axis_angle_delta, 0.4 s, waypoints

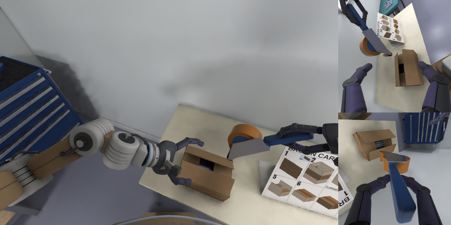R 329 -360 433, 42 55 -72, 44 58 69, 16, tips 0 -16 145, 0 17 147. L 274 -80 384, 11 -80 -59, -76 32 -57, 105, tips 0 61 146, 0 -61 146. Base. Head 0 50. Camera 92 -3 846, 64 0 -77, 0 -100 0

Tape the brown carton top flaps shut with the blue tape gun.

right position: -2.1 -2.4 -3.7; rotation: 0.19 -0.13 -0.97 7.7; gripper: 0.1; thumb: 0.0 1.9 -0.8; index: 0.0 -3.6 -2.3
left position: -0.1 0.0 0.0; rotation: 0.39 0.03 -0.92 0.4; gripper: 10.6; thumb: 0.0 0.1 0.0; index: 0.0 0.0 0.1
base: 0.0 0.0 0.0
